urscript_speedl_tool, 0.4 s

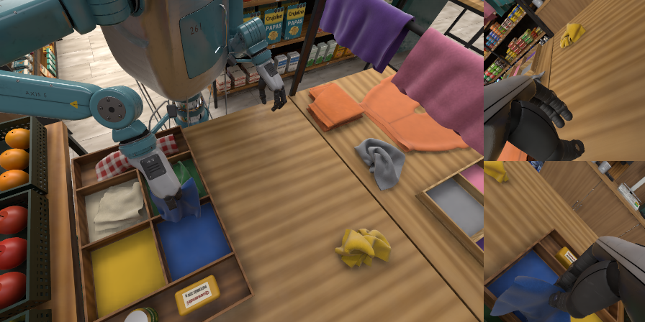R -134 469 197, 0 100 0, 51 0 -86, 0, tips 15 35 124, 19 48 125, 4 47 124. L 117 526 568, 6 100 -6, -71 9 70, 30, tips 15 -24 124, 21 -70 125, 4 -69 125. Base. Camera 1379, 3 85 53, 100 -4 0

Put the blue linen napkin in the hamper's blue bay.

speedl(in_tool([0.000, -0.007, 0.044, 0.00, 0.00, 0.06]), a=5) # right
rq_move(255) # right
set_thumb([0.000, 0.000, 0.000]) # right
set_index([0.000, 0.000, 0.000]) # right
set_middle([0.000, 0.000, 0.000]) # right
speedl(in_tool([0.000, 0.000, 0.000, 0.00, 0.00, 0.00]), a=5) # left
rq_move(173) # left
set_thumb([0.000, 0.000, 0.000]) # left
set_index([0.000, 0.000, 0.000]) # left
set_middle([0.000, 0.000, 0.000]) # left
set_base([0.000, 0.000, 0.000])
